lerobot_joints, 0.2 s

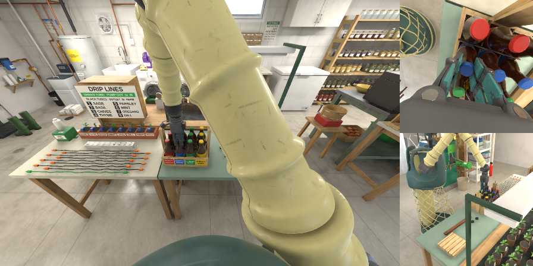R joints 143 -12 -5 109 20 -37 104, 709 -186 989, -1 -2 -100, 88 -47 0, 27. Torso joints 654. Base. Camera 128 -38 1515, 70 -34 -62, -44 -90 0
{"j1.pos": 142.9, "j2.pos": -12.4, "j3.pos": -5.4, "j4.pos": 108.7, "j5.pos": 20.4, "j6.pos": -36.8, "j7.pos": 104.5, "grip.pos": 24, "t1.pos": 654.2, "forward.pos": 0.0, "left.pos": 0.0, "turn_left.pos": 0.0}

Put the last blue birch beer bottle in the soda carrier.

{"j1.pos": 142.8, "j2.pos": -12.4, "j3.pos": -5.4, "j4.pos": 108.8, "j5.pos": 20.5, "j6.pos": -36.6, "j7.pos": 104.4, "grip.pos": 0, "t1.pos": 654.4, "forward.pos": 0.0, "left.pos": 0.1, "turn_left.pos": 0.0}
